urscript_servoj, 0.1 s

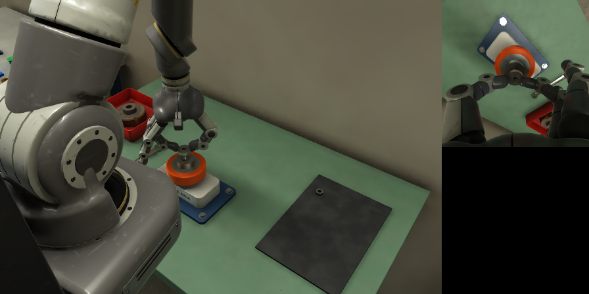R joints 7 34 24 132 -45 25 -75, 434 104 140, 0 0 -100, -50 86 0, 23, tips 0 -25 158, 30 95 176, 0 22 160, -30 95 176. Torso joints 936. Base. Camera -142 -325 727, 67 38 -63, 48 -88 -2
servoj([0.1152, 0.5947, 0.4203, 2.2957, -0.7935, 0.4303, -1.3161])
rq_move(216)
set_thumb([0.000, -0.025, 0.158])
set_index([0.030, 0.095, 0.176])
set_middle([0.000, 0.022, 0.160])
set_ring([-0.030, 0.095, 0.176])
set_torso([0.936])
set_base([0.000, 0.000, 0.0000])

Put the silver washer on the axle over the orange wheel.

servoj([0.1018, 0.6072, 0.4059, 2.2915, -0.8020, 0.4175, -1.3016])
rq_move(241)
set_thumb([0.000, -0.020, 0.156])
set_middle([0.000, 0.014, 0.156])
set_ring([-0.030, 0.096, 0.176])
set_base([0.000, 0.000, -0.0002])
